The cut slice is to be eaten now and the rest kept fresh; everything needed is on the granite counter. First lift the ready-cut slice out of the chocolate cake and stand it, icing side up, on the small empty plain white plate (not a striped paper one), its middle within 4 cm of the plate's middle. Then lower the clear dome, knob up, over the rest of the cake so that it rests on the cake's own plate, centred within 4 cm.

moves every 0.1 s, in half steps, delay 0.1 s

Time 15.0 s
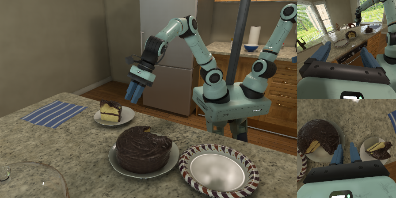C524 R486585438456585470423482562024e549526521 L676557484409507459465540584094e704516568

R586488411505462518500
R586490427505462520500
R583494440505464522500
R584496450505464524500
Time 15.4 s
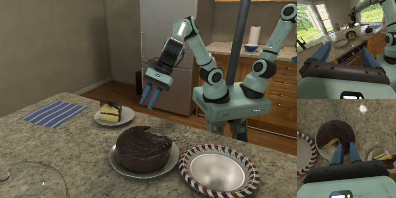C524 R502583424454580462414470542024e551526517 L676557484409507459465540584094e704516568

R586500456505464524500
R592502463505464526500
R596504467503464526500
R601504471503464526500
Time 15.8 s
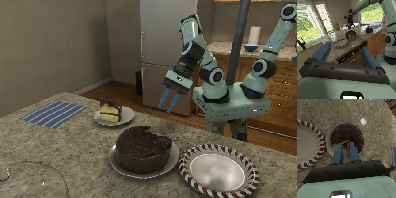C524 R518584417451574454413455521024e556524516 L676557484409507459465540584094e704516568

R603506475505464524500
R601510481505466524500
R599512485505466524500
R596518493505466526500e506498498
